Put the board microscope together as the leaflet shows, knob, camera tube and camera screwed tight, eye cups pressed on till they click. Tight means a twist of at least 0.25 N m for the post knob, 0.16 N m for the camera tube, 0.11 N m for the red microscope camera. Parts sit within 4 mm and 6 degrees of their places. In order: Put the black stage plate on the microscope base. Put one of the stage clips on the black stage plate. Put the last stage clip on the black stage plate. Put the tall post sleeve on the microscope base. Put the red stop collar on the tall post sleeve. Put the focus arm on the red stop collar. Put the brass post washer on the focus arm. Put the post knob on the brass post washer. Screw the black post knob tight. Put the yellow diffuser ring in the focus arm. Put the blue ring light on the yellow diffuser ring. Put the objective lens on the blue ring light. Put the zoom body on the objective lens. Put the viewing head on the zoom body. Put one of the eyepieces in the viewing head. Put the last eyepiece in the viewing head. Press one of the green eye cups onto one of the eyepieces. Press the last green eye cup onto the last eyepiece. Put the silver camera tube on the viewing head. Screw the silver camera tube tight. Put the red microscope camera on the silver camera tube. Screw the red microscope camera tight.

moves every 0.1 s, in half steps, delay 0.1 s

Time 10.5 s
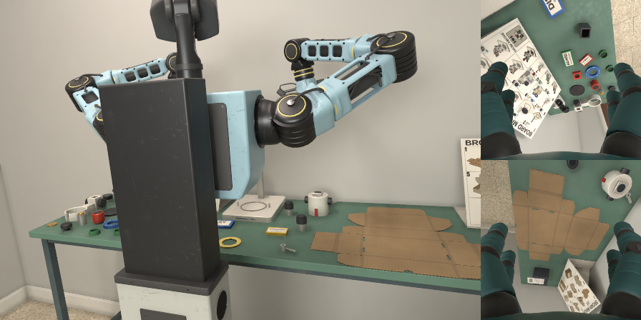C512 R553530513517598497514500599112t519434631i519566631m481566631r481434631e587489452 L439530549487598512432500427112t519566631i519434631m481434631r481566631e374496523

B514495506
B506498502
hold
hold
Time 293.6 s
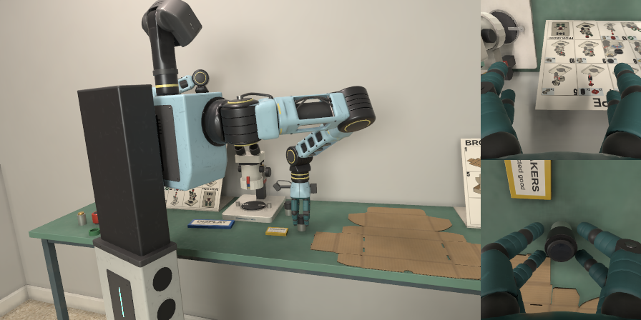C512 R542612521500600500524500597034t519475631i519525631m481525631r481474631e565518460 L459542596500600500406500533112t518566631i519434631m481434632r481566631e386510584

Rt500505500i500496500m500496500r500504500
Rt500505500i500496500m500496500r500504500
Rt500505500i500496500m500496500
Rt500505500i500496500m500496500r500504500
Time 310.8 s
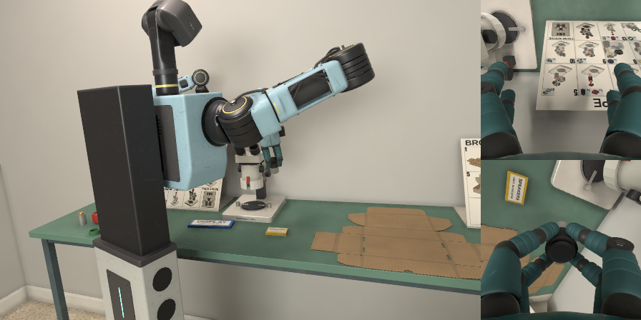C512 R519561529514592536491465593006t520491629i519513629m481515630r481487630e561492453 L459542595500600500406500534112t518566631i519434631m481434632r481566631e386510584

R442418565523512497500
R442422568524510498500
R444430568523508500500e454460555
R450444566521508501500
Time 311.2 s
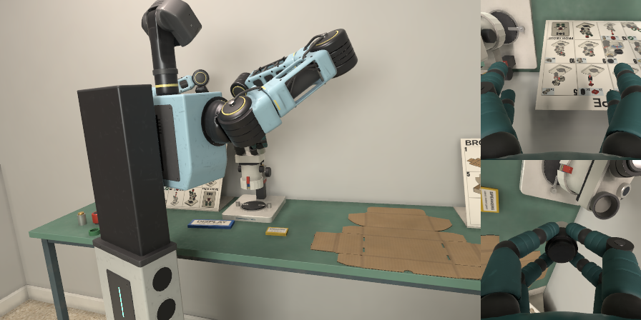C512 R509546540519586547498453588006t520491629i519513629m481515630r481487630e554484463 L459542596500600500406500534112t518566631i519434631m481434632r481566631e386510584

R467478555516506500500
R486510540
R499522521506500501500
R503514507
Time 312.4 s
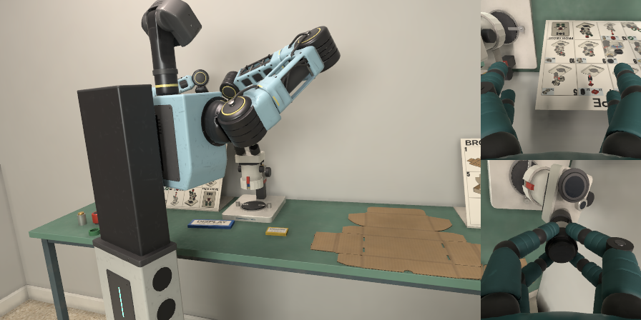C512 R503542552520581555501443582006t520491629i519513629m481515630r481487630e548481473 L459542596500600500406500533112t518566631i519434631m481434632r481566631e386510584

hold
R505512506500502497500
R507524515
R509534521
R508532522
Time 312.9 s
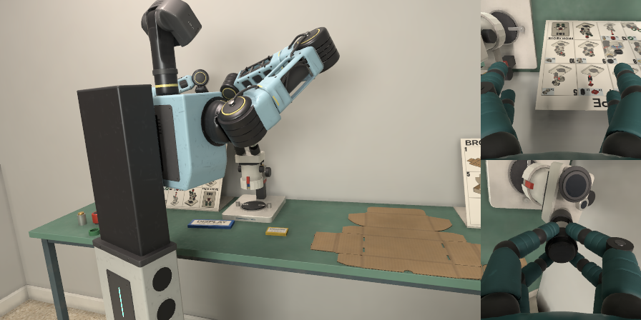C512 R503544554522581555501444583006t520491629i519513629m481515630r481487630e547481474 L459542595500600500406500533112t518566631i519434631m481434632r481566631e386510584

R508532519
R507528515
R505518509
hold
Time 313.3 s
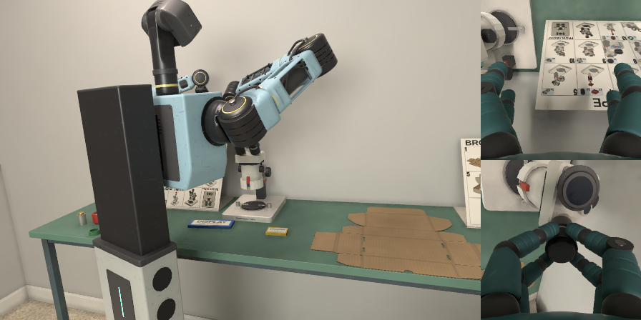C512 R505550558522581555501444583006t520491629i519513629m481515630r481487630e547484478 L459542596500600500406500534112t518566631i519434631m481434632r481566631e386510584

hold
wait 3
Rt499508496i500482491m500481491r500521490
Rt499499500i500493497m500492497r500508496
Rt499488502i500507501m500505501r500494500
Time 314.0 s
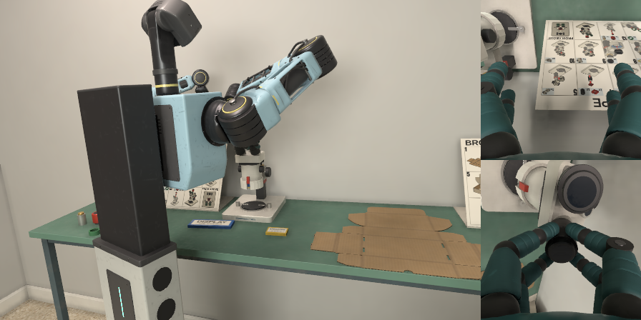C512 R505551559522581555501443582006t520491629i519513629m481515630r481487630e547485479 L459542596500600500406500533112t518566631i519434631m481434632r481566631e386510584

Rt499485503i500512502m500510502r500489501
Rt499484502i500514502m500512502r500488501
Rt499491501i500511501m500510501
Rt500497500i500504500m500504500r500496500
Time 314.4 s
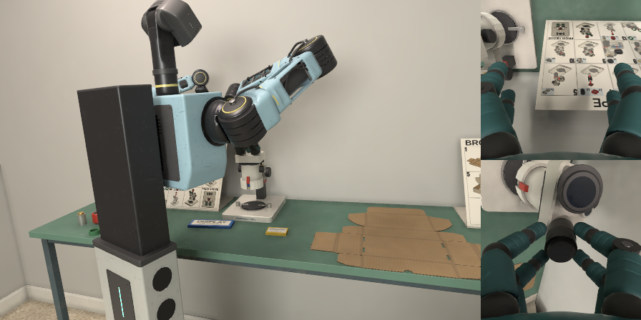C512 R505551559522581555501443582032t519475631i519523631m481523631r481477631e547485479 L459542596500600500406500534112t518566631i519434631m481434632r481566631e386510584

Rt500501500
Ri500499500r500501500
Ri500499500m500499500
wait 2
R498490491
R494472479e497482484
R489456468
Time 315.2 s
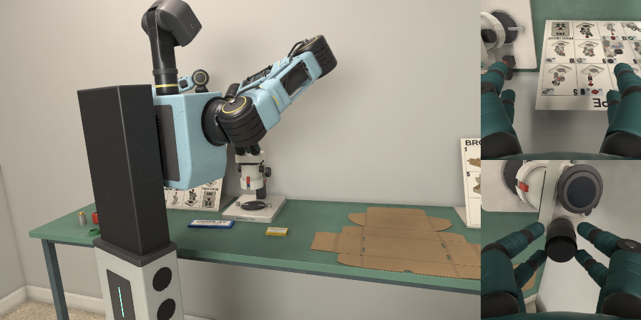C512 R505551558522581555501443582035t519475631i519525631m481525631r481475631e547485478 L459542596500600500406500534112t518566631i519434631m481434632r481566631e386510584

R487450462
R488458466
hold
R498490491
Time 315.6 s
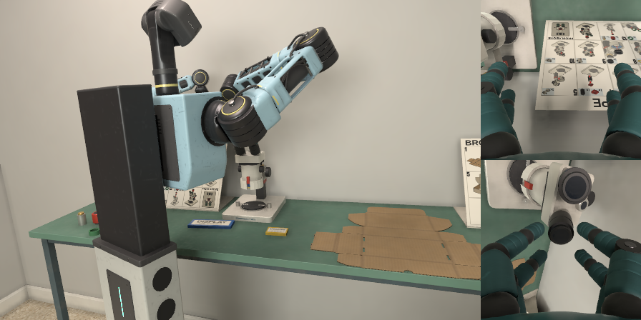C512 R503543553522580555501443582034t519475631i519525631m481525631r481475631e547481474 L458542595500600500406500533112t518566631i519434631m481434632r481566631e386510584

hold
hold
hold
hold
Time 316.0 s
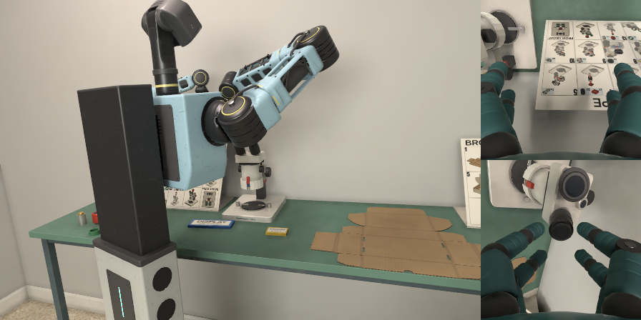C512 R503542552522581555501443582034t519475631i519525631m481525631r481475631e547480473 L459542596500600500406500534112t518566631i519434631m481434632r481566631e386510584

hold
R497498497
hold
hold
hold
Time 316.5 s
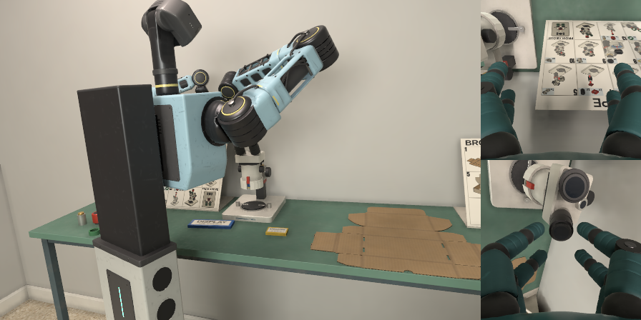C512 R502542552522581555501443582034t519475631i519525631m481525631r481475631e547480473 L459542596500600500406500533112t518566631i519434631m481434632r481566631e386510584

R499482483498500501500
R499470467494500502500
R508486447488500504500
R520518432481500508500
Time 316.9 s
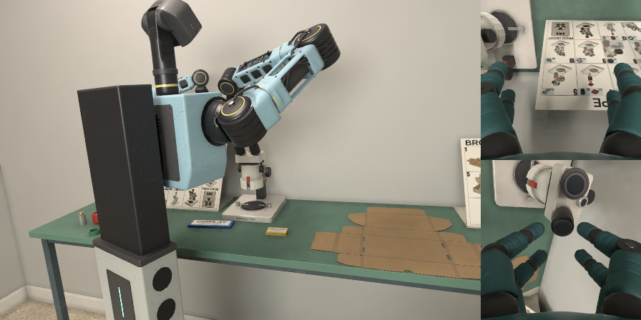C512 R502539549521582553502445584034t519475631i519525631m481525631r481475631e547479471 L459542596500600500406500534112t518566631i519434631m481434632r481566631e386510584

R530550422473500511500e534526457
R536568417469500512500
R537580421468500511500
R535590428470500511500
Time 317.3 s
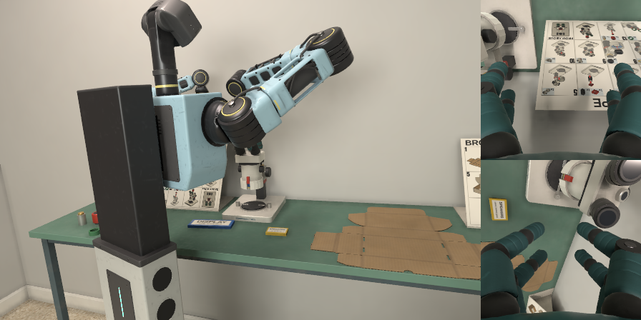C512 R507548536516590541504458591034t519475631i519525631m481525631r481475631e553483463 L459542596500600500406500533112t518566631i519434631m481434632r481566631e386510584

R528600446472500510500
R522602467478500508500e520544509
R513588487484500505500e510532522
R506566498
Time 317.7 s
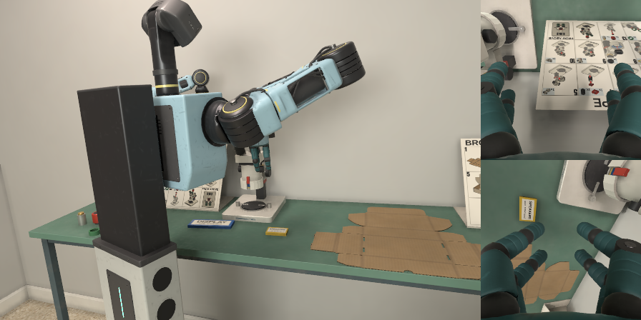C512 R512565527510596526506473596034t519475631i519525631m481525631r481475631e559492461 L459542595500600500406500534112t518566631i519434631m481434632r481566631e386510584

R502538499
R500516497
hold
hold
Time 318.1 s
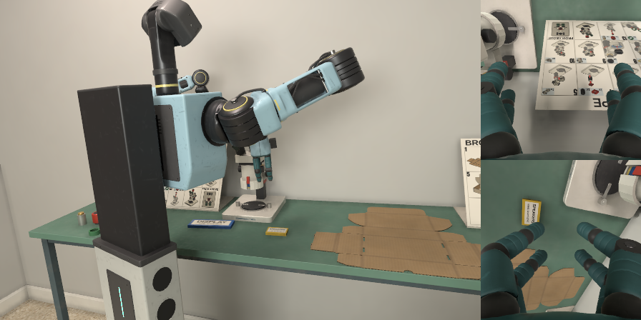C512 R513572527509597524506476597034t519475631i519525631m481525631r481475631e560495464 L459542596500600500406500534112t518566631i519434631m481434632r481566631e386510584

hold
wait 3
R500498500
hold
hold
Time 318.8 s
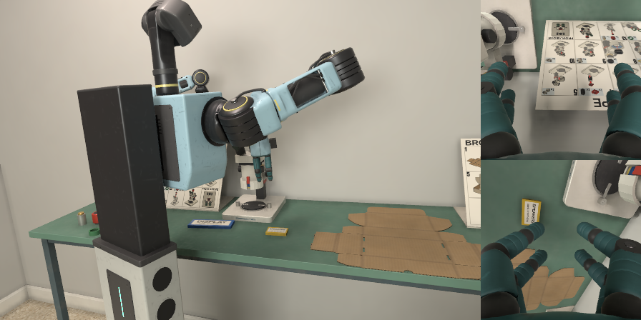C512 R513572527509597524506476597034t519475631i519525631m481525631r481475631e560495464 L459542595500600500406500534112t518566631i519434631m481434632r481566631e386510584

R499500498
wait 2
B499502501
B494506504
B488513508
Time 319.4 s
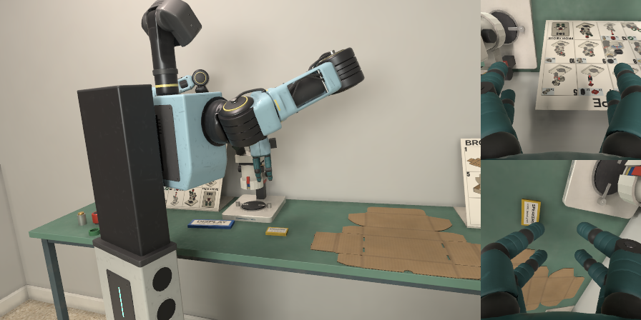C512 R513572528509597524506476597034t519475631i519525631m481525631r481475631e559495464 L458542595500600500406500533112t518566631i519434631m481434632r481566631e386510584

B481521513
B475527517
B469533521
B464538524
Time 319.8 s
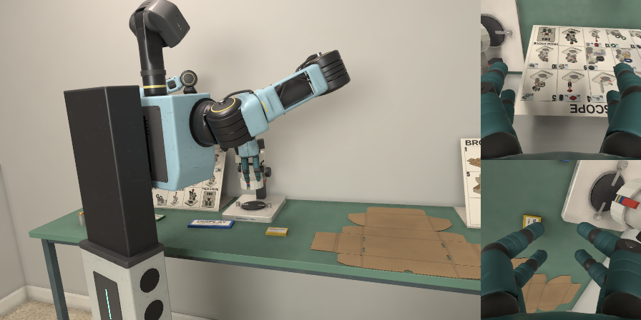C512 R500572529508597524503476597034t519475631i519525631m481525631r481475631e548495467 L443542595500600500405500530112t518566631i519434631m481434632r481566631e370510581

B460542527
B457545529
B455548531
B453550532
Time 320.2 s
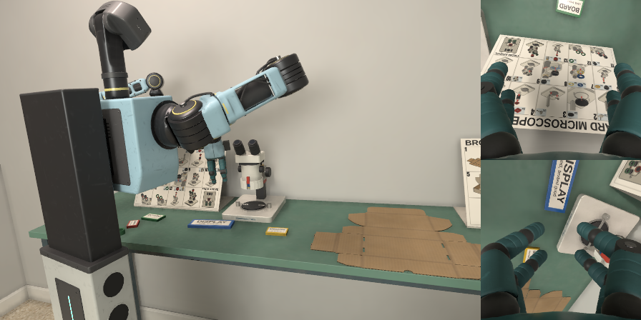C512 R470572531507597525495476597034t519475631i519525631m481525631r481475631e524495473 L408542593500600500403500522112t518566631i519434631m481434632r481566631e337510573

B452550532
B453549532
B454548531
B457546529
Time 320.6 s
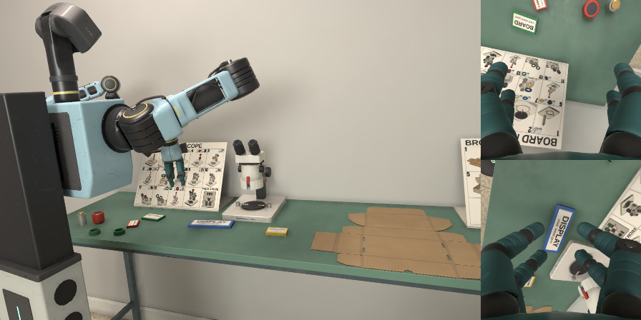C512 R434572531504597525486476596034t519475631i519525631m481525631r481475631e493495479 L366542586500600500401500513112t518566631i519434631m481434632r481566631e298510560

B460542527
B464538524
B469533521
B475527517
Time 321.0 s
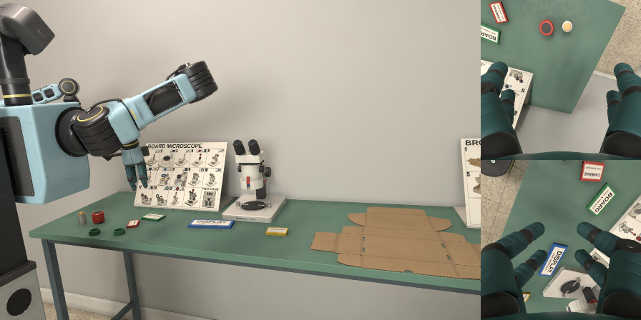C512 R406572528503597525479476595034t519475631i519525631m481525631r481475631e467495480 L335542578500600500400500505112t518566631i519434631m481434632r481566631e266510545

B481520513
B488514509
B494507505
hold
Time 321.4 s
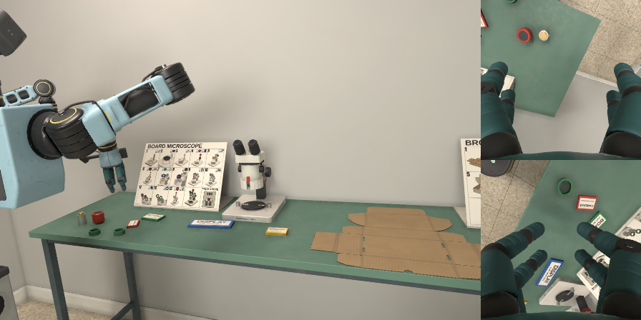C512 R388572525501597525474476593034t519475631i519525631m481525631r481475631e454495480 L314542571500600500400500500112t518566631i519434631m481434632r481566631e251510537

hold
hold
hold
hold
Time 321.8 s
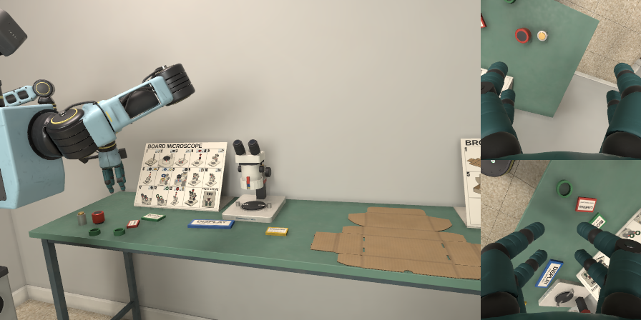C512 R388572525501597525474476593034t519475631i519525631m481525631r481475631e453495480 L314542571500600500400500500112t518566631i519434631m481434632r481566631e249510537

hold
hold
hold
R494524506496494499500t500499500i500501500m500501500r500499500 L507520495500482500500t500497500i500502501m500501500r500498500
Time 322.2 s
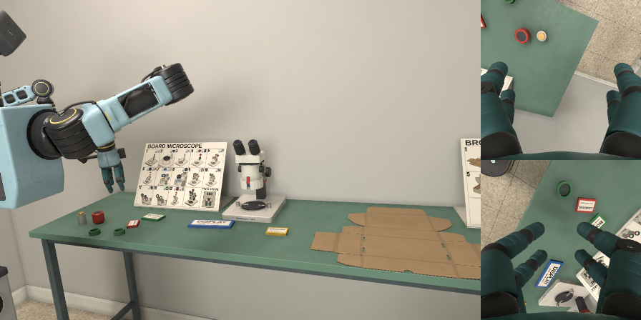C512 R387572525501597525474476593034t519475631i519525631m481525631r481475631e453495481 L314542571500600500400500500112t518566631i519434631m481434632r481566631e249510536

R485552518489488498500t500497500i500503500m500504500r500496500 L513542495500464500500t500493502i500511503m500510503r500490503
R475584532482480496500 L520572495500442500500t500496500i500505500m500504499r500495500
R470604540477474495500t500495500i500505500m500505500r500495500 L526588495500428500500t500491499i500510499m500509499r500491499
R469614543474470499500e440568576 L527600493500418500500t500491499i500508498m500507498r500492498
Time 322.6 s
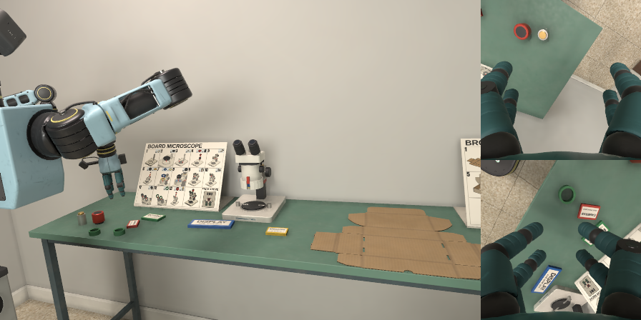C512 R385580528501598519468482593038t519473631i519527631m481527631r481473631e449499487 L316549571500600500402500482105t518561632i519440633m481439633r481561633e250511537

R468614541475470500500t500496500i500504500m500504500r500496500e437572569 L529602492502416499500t500490499i500510499m500509499r500491499
R474596535481476500500 L530602489502414499500t500488500i500511500m500511500r500489500
R479572524485482501500m500502500r500498500 L531600491501414497500t500488500i500512500m500511500r500488500
R488540513 L531602491501414497500t500488500i500512500m500511500r500488500e520528514
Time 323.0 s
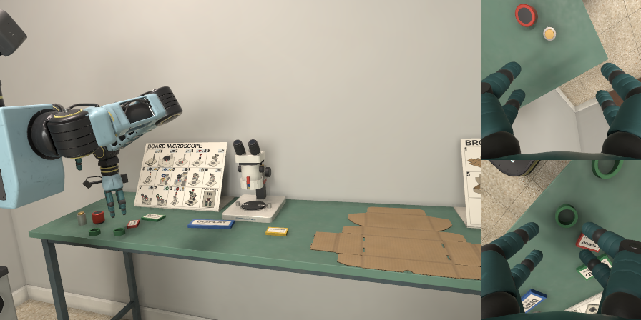C512 R380600535500600503452497588047t519468631i519531631m481531631r481469631e439510499 L321567570499600500423499436084t518550631i519450631m481448631r481551631e252517539

R495518504 L529602492501414497500t500488500i500512500m500511500r500489500
L529600492502416499500t500489500i500512500m500511500r500489500
L529596492502420499500t500491500i500512500m500511500r500488500
L525582493502432499500t500495500i500505500m500511500r500490500
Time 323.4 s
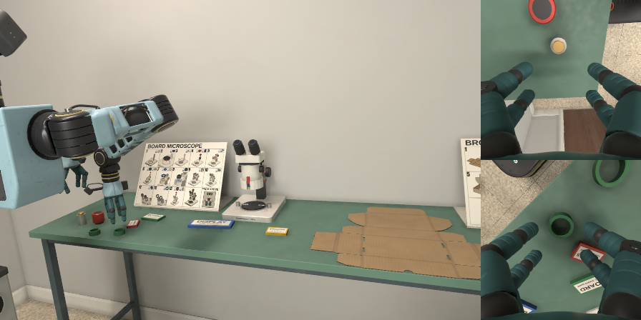C512 R378605537500600500448500586048t519468631i519532631m481532631r481468631e436515502 L326586569499600500467499406055t518535631i519463631m481461631r481538631e255522541

L519562493502448499500t500496500i500505500m500505500r500495500
L511534494501470497500m500505500r500496500
R501498497500498500500 L505514496t500494499i500509498m500508498r500492498
Lt500499500i500501500m500502500r500498500
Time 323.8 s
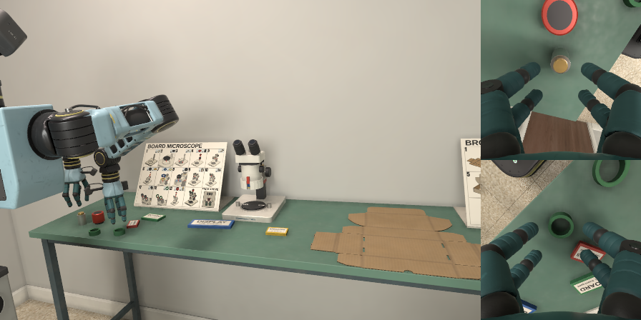C512 R378605537500600500448500586048t519468631i519532631m481532631r481468631e436515502 L330598568499600500501500400042t518529631i519470631m481469631r481530631e259527543

Lm500501500
hold
Li500499500
Lr500501500
L501498497
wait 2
R501508497500490500500
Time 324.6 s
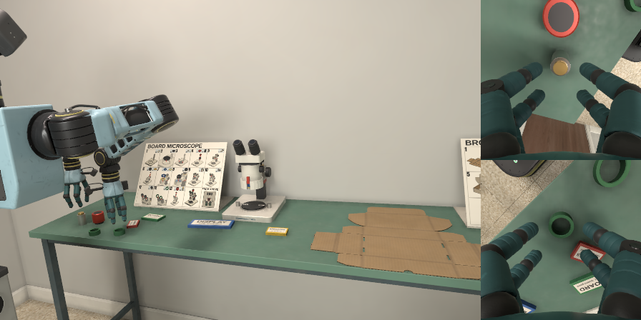C512 R378605537500600500448500585048t519468631i519532631m481532631r481468631e436515502 L330598568500600500502500400039t518528631i519472631m481472631r481528631e259527543

R501516497500478500500
R501522497500468500500
R501528497500466500500
R499540498500472500500 L501498497
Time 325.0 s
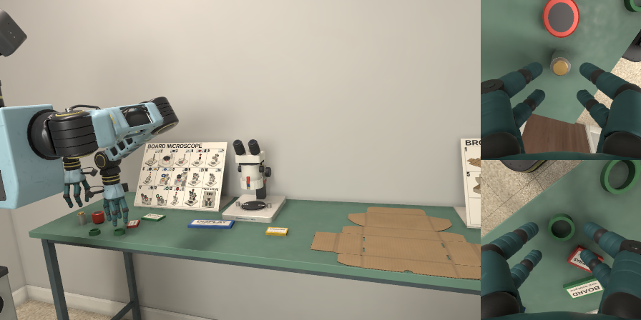C512 R378608537500600500437500577048t519468631i519532631m481532631r481468631e436516502 L330598568500600500502500400039t518528631i519472631m481472631r481528631e259527543

R499550498502480499500e486526507
R499550498e487524507
R501540497e487520507
R501524497
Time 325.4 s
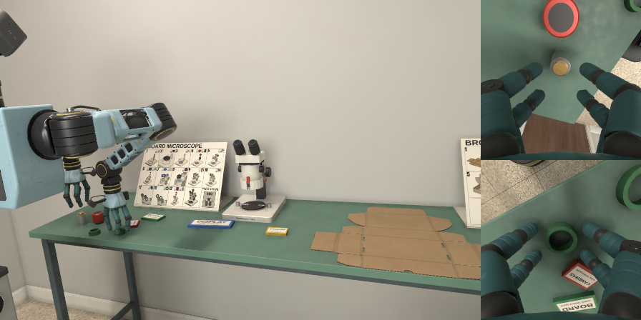C512 R378616537500600500428500570048t519468631i519532631m481532631r481468631e434521503 L330598568500600500502500400039t518528631i519472631m481472631r481528631e259527543

hold
hold
hold
Rt500505500i500495500m500495500r500505500
hold
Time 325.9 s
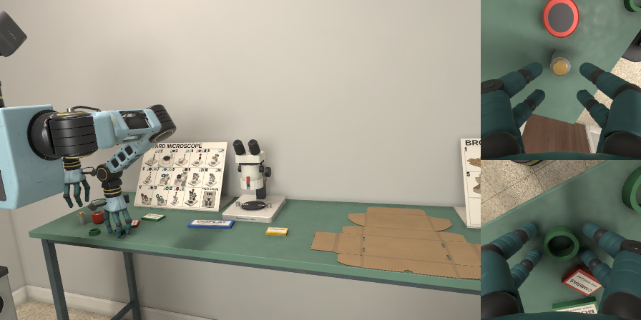C512 R378619537500600500428500570048t519468631i519532631m481532631r481468631e433522503 L330598568500600500502500400039t518528631i519472631m481472631r481528631e259528543

Rt500505500m500495500r500505500
Rt500505500i500495500m500495500r500505500
Rt500506500i500495500m500494500r500505500
Ri500495500r500505500
